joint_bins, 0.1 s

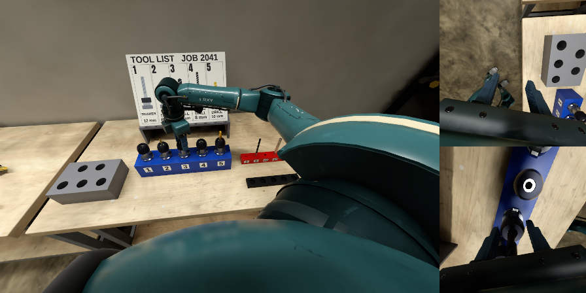R joints 73 41 -72 93 -103 97 143, 497 -201 948, 0 0 -100, -100 6 0, 49. L joints 85 49 -70 93 -93 106 -97, 493 266 1052, 0 0 -100, 64 -77 0, 50. Torso joints 417. Base. Head -40 46. Camera 91 -52 1346, 53 -45 -72, -64 -76 0

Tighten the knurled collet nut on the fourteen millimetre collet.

129 128 126 127 129 127 88 114 128 128 128 128 128 128 128 116 128 128 128 128 128 128
